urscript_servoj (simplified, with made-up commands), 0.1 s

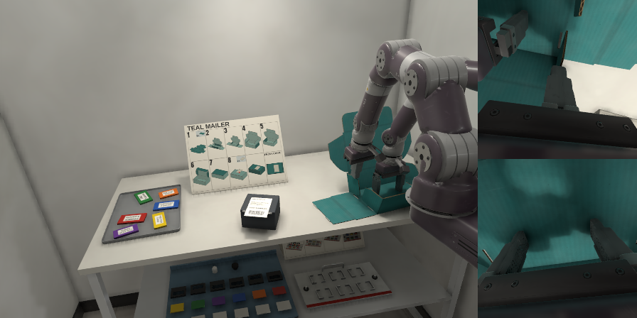R joints -19 58 17 79 0 26 18, 478 -43 15, 0 0 -100, -2 100 0, 93. L joints -13 34 34 83 -1 16 15, 508 83 100, 22 -5 -97, -1 100 -5, 0. Torso joints 805. Base. Camera -391 717 659, 89 -19 -41, -25 -96 -9
right: servoj([-0.3370, 1.0171, 0.3051, 1.3753, -0.0018, 0.4489, 0.3199])
right: rq_move(2)
left: servoj([-0.2327, 0.5948, 0.5957, 1.4433, -0.0108, 0.2784, 0.2607])
left: rq_move(255)
set_torso([0.805])
set_base([0.000, 0.000, 0.0000])

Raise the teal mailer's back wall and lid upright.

right: servoj([-0.3430, 1.0398, 0.3017, 1.3573, -0.0315, 0.4602, 0.3529])
right: rq_move(1)
left: servoj([-0.2378, 0.5962, 0.6213, 1.4638, -0.0018, 0.2398, 0.2578])
left: rq_move(254)
set_torso([0.804])
set_base([0.000, 0.000, -0.0001])
